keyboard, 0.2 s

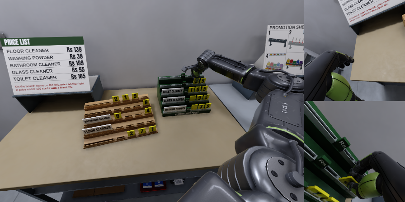R 284 400 688, 31 94 12, -14 -8 99, 1, tips 15 39 124, 24 55 125, 7 55 125, -10 42 56, -22 41 51. L -474 234 101, 0 100 0, 59 0 -81, 96, tips 15 12 123, 21 -106 124, 4 -106 125, -13 -107 122, -28 -104 102. Base. Head -36 40. Camera 570, 0 64 76, 100 0 0

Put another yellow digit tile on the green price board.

R> r3 z4 thumb 0 -6 1 index 0 5 1 middle 0 4 1
